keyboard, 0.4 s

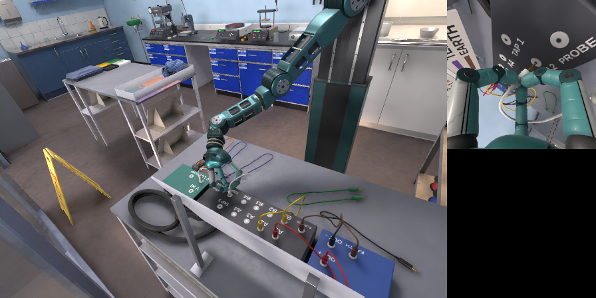R -51 594 541, 30 75 -59, 68 26 68, 8, tips 0 -14 137, 8 4 134, -12 7 137. Base. Camera 1503, -7 60 79, 99 12 0

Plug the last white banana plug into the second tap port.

> a1 f4 w1 x8
